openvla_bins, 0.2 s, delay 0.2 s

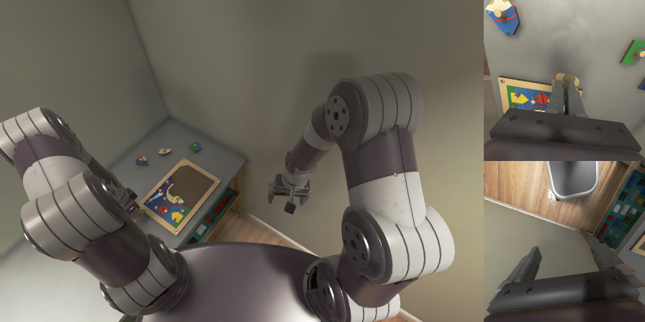R 146 127 735, 0 56 83, -100 -5 3, 94. L -390 189 801, -2 56 83, -84 -46 30, 11. Base. Camera 1602, 0 -56 -83

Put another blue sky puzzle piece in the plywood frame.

128 128 128 128 128 128 255 158 105 147 128 137 142 0 128 128 128
